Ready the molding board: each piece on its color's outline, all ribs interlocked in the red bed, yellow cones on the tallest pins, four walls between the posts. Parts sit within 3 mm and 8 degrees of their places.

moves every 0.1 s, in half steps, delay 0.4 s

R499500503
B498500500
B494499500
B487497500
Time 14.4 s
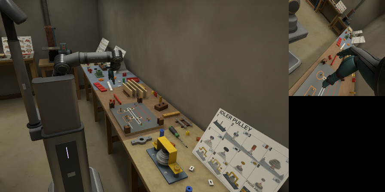C525 R449619551500600501459500591080t513490603i518589604m503589605e385581516

B480495500
B472494500
B466492500
B460491500
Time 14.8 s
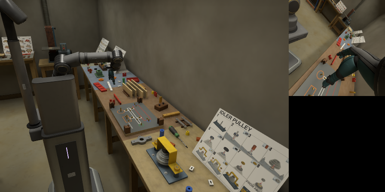C525 R449619550500600501459500591080t513490603i518589604m503589605e385581515

B454490500
B448489500
B443487500
B439486500
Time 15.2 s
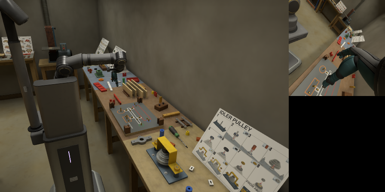C525 R457619541500600501459500591080t513490603i518589604m503589605e392581507

B435485501
R498498501 B432485501
B429484500
B426484500
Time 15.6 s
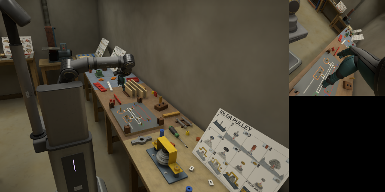C525 R470619523500600501459500591080t513490603i518589604m503589605e404581490

B425483500
B424483500
B424483500
B424483500
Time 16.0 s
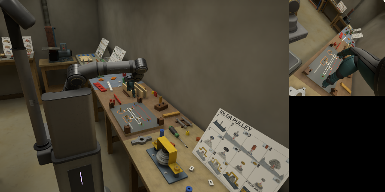C525 R486619500500600501459500591080t513490603i518589604m503589605e420581467

B425483500
B427483500
B429484501
B432485501
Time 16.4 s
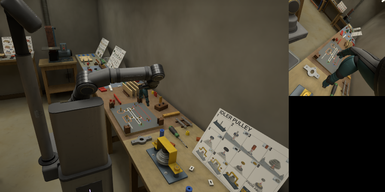C525 R505619474500600501459499591080t513490603i518589604m503589605e439581442

B436486500
B440487500
B444487500
B449488500
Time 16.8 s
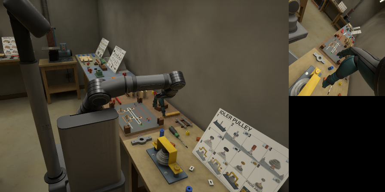C525 R523619450500600501459499591080t513490603i518589604m503589605e457581418

B455490500
B462492500
B468493500
B474494500
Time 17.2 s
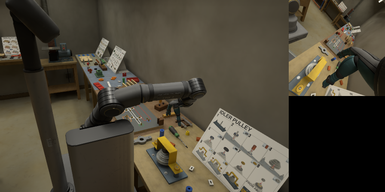C525 R538619430500600501459499591080t513490603i518589604m503589605e472581397

B481496500
B488497500
hold
hold
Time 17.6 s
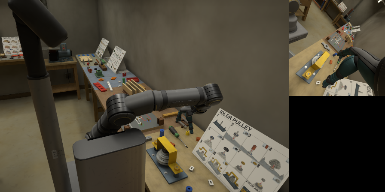C525 R547619418500600501459499591080t513490603i518589604m503589605e482581384

hold
hold
hold
hold
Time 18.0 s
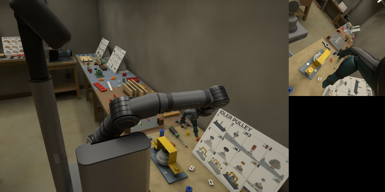C525 R550619414500600501459499591080t513490603i518589604m503589605e486581379

hold
R503510505500496500500
R508524512500490500500t500507502i500496501m500498500e518506505
R516544520500484500500t500502501i500498501e531510513
R524560527500476500500t500507501i500494501m500492500e540512523
R531580535500470500500t500505500i500494500m500495500e556520532
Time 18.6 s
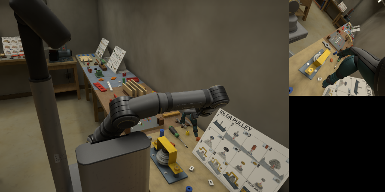C525 R550619415500600501459499591080t513490603i518589604m503589605e486581379

R538594537500464500500t500507500i500492500m500493500e568532536
R541606542499458498500t500509500i500490500m500491500e577542542
R544612543499456498500t500508499i500494500m500488500e580550547
R499500503500500500500t500506499i500491500m500488500e500500500
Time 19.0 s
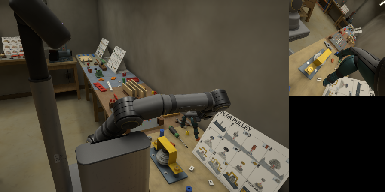C525 R552624417500600501453499588080t513493604i518586605m503587605e490582380

R485464489t500508499i500496500m500493500
Rt500504500i500496500m500495500
Rt500504500i500496500m500497500
Rt500504500
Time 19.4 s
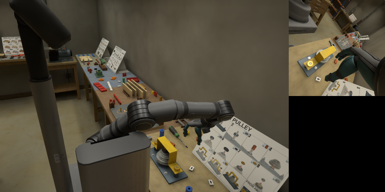C525 R557637422500600501438499578062t513502605i518576605m503578605e501588386

R499498503t501518498i500489499m500494499
Rt502527494i500483497m500490498
R498496501t500503500i500497500m500499500
R498490501501500497500t499489501i500506501m500503501
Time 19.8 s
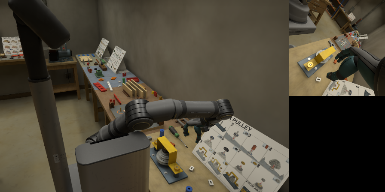C525 R556635421500600501440499580047t513509604i518570605m504568605e498586385

R499476498503500493500m500506501
R498460497504502488500
R495440493506502481500t500496500e467480491
R492422491507502476500
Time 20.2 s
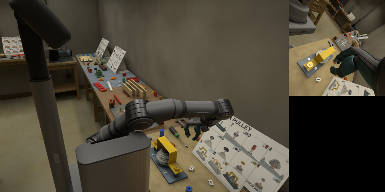C525 R556635421499600501440499580017t514529602i518556604m504561604e498586385

R487404492507500471500e446470491
R481392494506500467500
R473384499504498463500e429462505
R466380507500496461500
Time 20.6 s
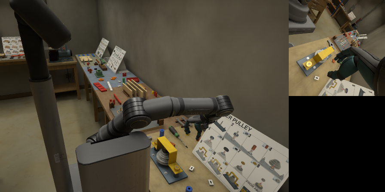C525 R556631420503600503441500581040t512513604i518566606m503566605e495584384

R460382515495494460500e422462527
R457390529489494459500
R455404540484492462500e426466555
R458422553477492467500
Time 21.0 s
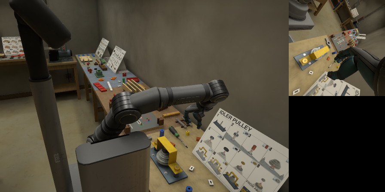C525 R555614419522597507442507581041t513512604i518566606m503566605e485578384

R467442561472492473500e453480580
R477464566468494481500e471486592
R493488571466494489500
R507518570466494499500e512500603
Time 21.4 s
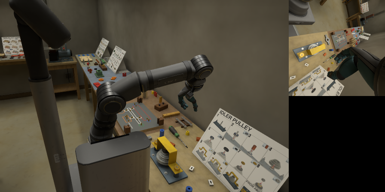C525 R550598421540591505442521579041t513512604i518566606m503566605e473572390

R524544564467494508500e535510597
R537570554470494516500e556518585
R548592542475494524500e573526571
R555608528483496531500e587534552
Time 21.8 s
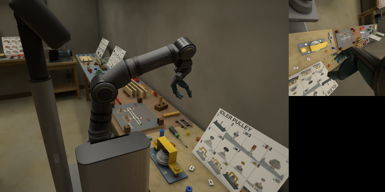C525 R545588431554584492444543571041t513512604i518566606m503566605e466569403

R558620511490498536500e594538535
R555624496498498540500e599544514
R552622484505500540500e598546498
R546616476513502540500e594548482
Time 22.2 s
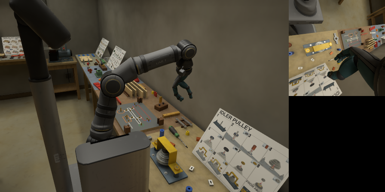C525 R549596439549584479439551561041t513512604i518566606m503566605e473572417

R539608468518504536500
R532596466523504533500e576546462
R525582466525504529500
R521568466524506525500e555540450
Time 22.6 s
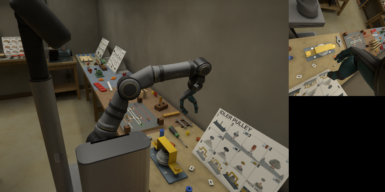C525 R557613441534591476430542558041t513512604i518566606m503566605e488578422

R516556470524506520500
R512542472520506515500
R509532477518504512500e527524465
R504522485513504508500
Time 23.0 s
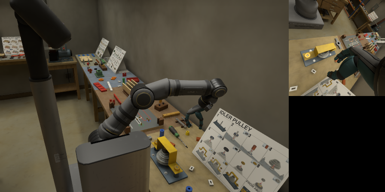C525 R563632435513598486424519562041t513512604i518566606m503566605e501585417

R502512492
hold
hold
hold
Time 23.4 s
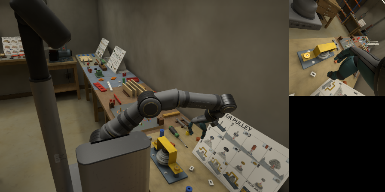C525 R565639431503600496425505566041t513512604i518566606m503566605e507590411

hold
hold
hold
R498498504
hold
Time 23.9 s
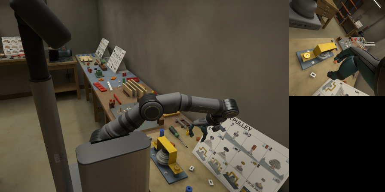C525 R565642430500600501426500567041t513512604i518566606m503566605e508591409

hold
R498508504500498500500t500501500m500499500
R498522504500496500500t500502500i500499500m500498500
R499540506500492500500t500505500i500496500m500499500
R499558506500490500500t500502500i500498500m500498500
R500578507500486500500t500506500i500496500m500498500
R500594507500484500500t501512498i500492498m500495499
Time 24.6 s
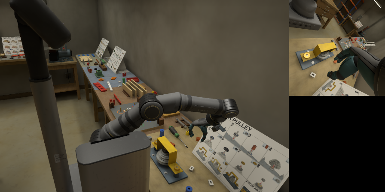C525 R565642430500600501426500567041t513512604i518566606m503566605e508591409

R501608509500484500500t500501500i500498499m500499500
R500614507500484500500t500497500i500502500
R499614506
R499608506
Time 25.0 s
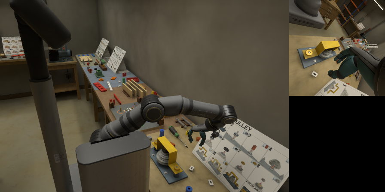C525 R565651431500600501422500562034t513517604i518562606m504564605e510593410

R498594504
R498578501
R498558501
R498542501
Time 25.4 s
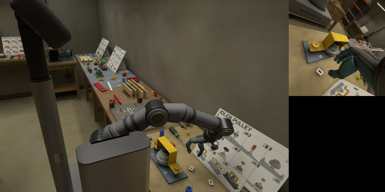C525 R566667432500600501418499557032t513517604i518562605m504563605e514599411

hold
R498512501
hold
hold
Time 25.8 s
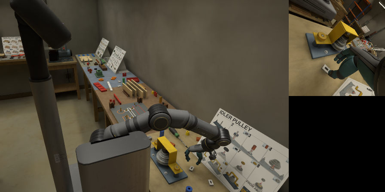C525 R566680432500600501417499556034t513516604i518563605m504563605e517604411

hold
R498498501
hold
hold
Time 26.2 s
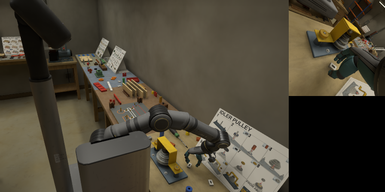C525 R566684432500600501417499556034t513516604i518563605m504563605e517606411

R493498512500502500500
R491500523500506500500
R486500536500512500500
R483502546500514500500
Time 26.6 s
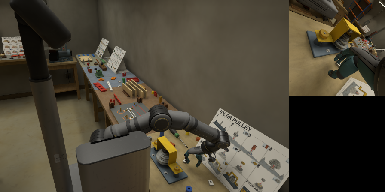C525 R566684432500600501417499556034t513516604i518563605m504563605e517605411

R481504550500516500500
R482506548500516500500
R485512539499514498500
R489518530
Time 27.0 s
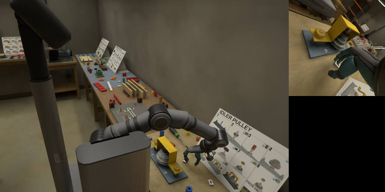C525 R564684435500600501419499559034t513516604i518563605m504563605e517605412

R492526517
R497528509500502500500
R498530504
R498526501
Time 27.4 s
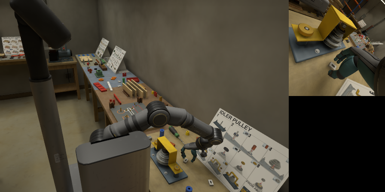C525 R562685442500600501424500565034t513516604i518563605m504563605e515602414

R498518501
hold
hold
hold
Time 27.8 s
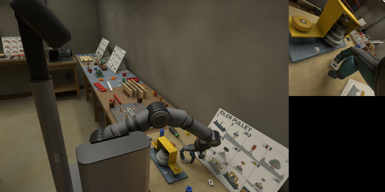C525 R561689443500600500425500566034t513516604i518563605m504563605e516604415

hold
R499498503500498500500
R498498504500496500500
R497500507
R497500507500496500500
R497500507500496500500
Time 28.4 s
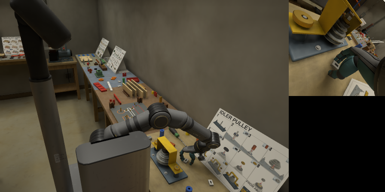C525 R561691443500600501425500566034t513516604i518563605m504563605e516605415

R497500507500494500500
R497500507
R497500507500494500500
R497498507
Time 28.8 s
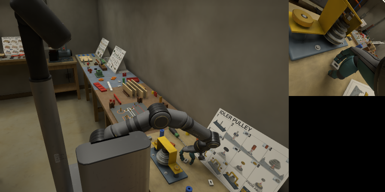C525 R561691444500600501424500565034t513516604i518563605m504563605e517605415

hold
hold
Rt500502500i500497500m500498500
R498500501t500504500i500495500m500495500
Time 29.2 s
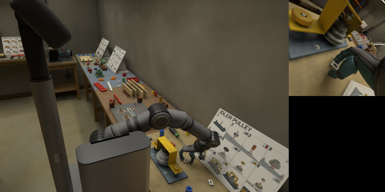C525 R561692445500600501422499562034t513516604i518563605m504563605e517606416

Ri500495500
Rt500504500i500495500m500495500
Ri500495500m500495500
Rt500503500i500495500m500495500
Rt500503500i500495500m500495500
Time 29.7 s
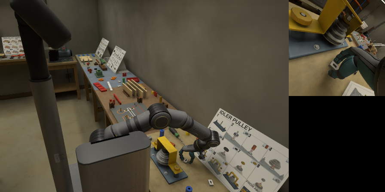C525 R561691445500600501421499562031t513517604i518561605m504561605e517606416

Ri500495500m500495500
Rt500503500i500495500m500495500
Rt500501500i500494500m500495500
Ri500498500m500499500
